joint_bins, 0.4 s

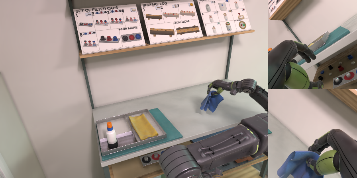R joints 43 16 -42 119 6 -76 36, 539 -5 187, 53 19 -83, 78 28 56, 0, tips 16 42 123, 23 55 125, 6 55 124, -10 43 56, -22 42 51. L joints 8 92 -85 128 -73 -76 141, 311 382 1, 70 5 -71, -71 -5 -70, 52, tips 15 -13 124, 23 -80 125, 6 -81 125, -10 -40 66, -21 -39 60. Torso joints 409. Base. Camera -248 731 699, 88 -26 -41, -32 -94 -9

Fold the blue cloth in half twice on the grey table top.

144 127 133 114 163 114 113 0 128 128 128 128 128 128 128 128 128 128 128 128 128 128 128 128 128 128 128 128 128 128 139 128 128 128 128 128 128 128 128 128 128 128 128 128 128 128 128 128 128 128
